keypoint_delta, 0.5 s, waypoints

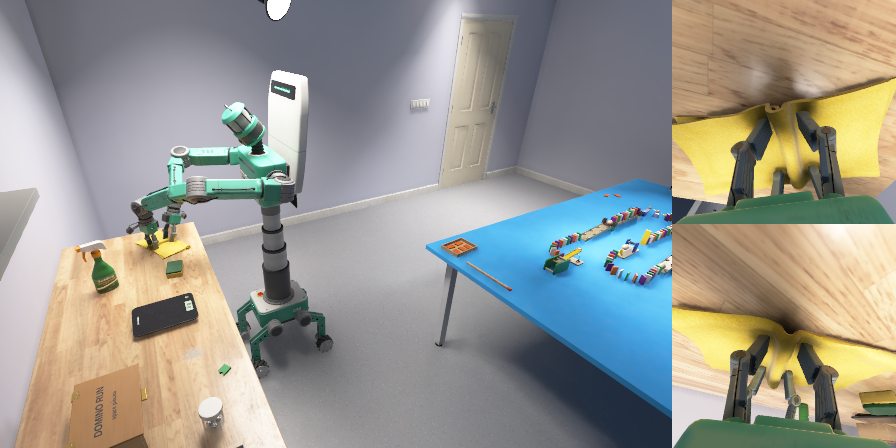R -853 924 1613, -23 91 -34, 83 0 -55, 37. L -900 926 1542, 0 100 0, -84 0 55, 34. Base. Camera 1103, 0 46 89, 100 0 0

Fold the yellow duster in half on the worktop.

R487504503518501489482501513 L487503503520500488482500513 B500500500
